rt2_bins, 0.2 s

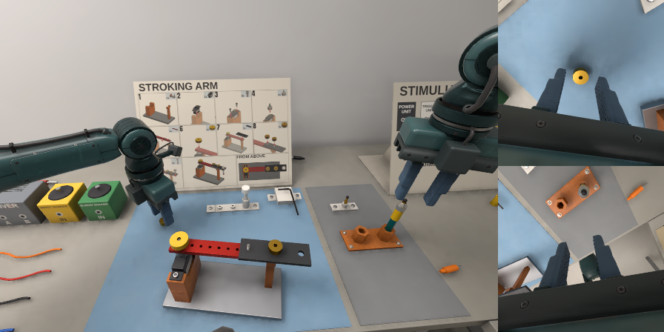R 357 -308 1039, -1 0 -100, -40 -92 0, 33. L 493 159 885, 0 -1 -100, -72 -70 0, 40. Base. Head -6 37. Camera 115 -9 1301, 79 -8 -60, -10 -100 0

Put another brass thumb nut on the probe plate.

0 128 128 128 128 128 128 180 127 128 119 128 128 128 162 128 128 128 128 128
